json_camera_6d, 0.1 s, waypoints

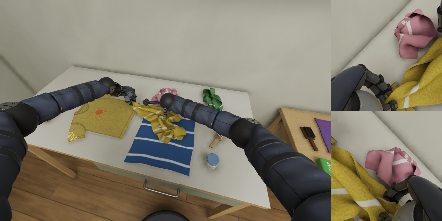R 1 11 818, 0 66 75, 4 -75 66, 10, tips 16 39 120, 23 65 124, 6 63 123, -10 40 62, -21 40 56. L -197 -44 815, 0 66 75, -41 69 -60, 1, tips 21 -40 123, 23 -58 125, 5 -54 124, -10 -43 56, -22 -42 51. Base. Head 0 49. Camera 651, 0 -66 -75
{"right": {"position": [0.001, 0.011, 0.818], "rotation": [-0.999, -0.030, 0.026, 0.039, -0.752, 0.658], "gripper": 0.010, "thumb": [0.016, 0.039, 0.120], "index": [0.023, 0.065, 0.124], "middle": [0.006, 0.063, 0.123], "ring": [-0.010, 0.040, 0.062], "little": [-0.021, 0.040, 0.056]}, "left": {"position": [-0.197, -0.044, 0.815], "rotation": [0.914, 0.304, -0.268, -0.406, 0.686, -0.604], "gripper": 0.001, "thumb": [0.021, -0.040, 0.123], "index": [0.023, -0.058, 0.125], "middle": [0.005, -0.054, 0.124], "ring": [-0.010, -0.043, 0.056], "little": [-0.022, -0.042, 0.051]}, "base": [0.000, 0.000, 0.000], "head": [-0.001, 0.850]}

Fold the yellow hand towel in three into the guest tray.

{"right": {"position": [0.000, 0.013, 0.816], "rotation": [-0.999, -0.032, 0.033, 0.046, -0.749, 0.661], "gripper": 0.000, "thumb": [0.017, 0.051, 0.116], "index": [0.022, 0.057, 0.122], "middle": [0.006, 0.056, 0.121], "ring": [-0.010, 0.040, 0.059], "little": [-0.021, 0.040, 0.055]}, "left": {"position": [-0.197, -0.043, 0.815], "rotation": [0.918, 0.296, -0.264, -0.397, 0.689, -0.606], "gripper": 0.000, "thumb": [0.018, -0.060, 0.114], "index": [0.021, -0.045, 0.120], "middle": [0.005, -0.047, 0.120], "ring": [-0.010, -0.043, 0.057], "little": [-0.022, -0.042, 0.051]}, "base": [0.000, 0.000, 0.001], "head": [0.007, 0.847]}
